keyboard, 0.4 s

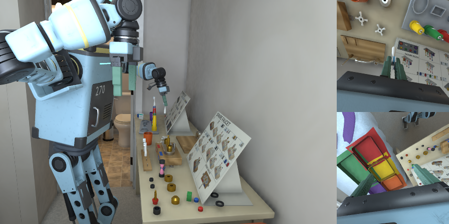R -115 85 646, 0 100 0, 15 0 99, 110. L -6 294 1530, 25 97 2, -11 0 99, 11. Base. Camera 1317, 1 22 98, 100 -4 0

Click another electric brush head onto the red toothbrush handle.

L> a34 r12 w88 e1 x11
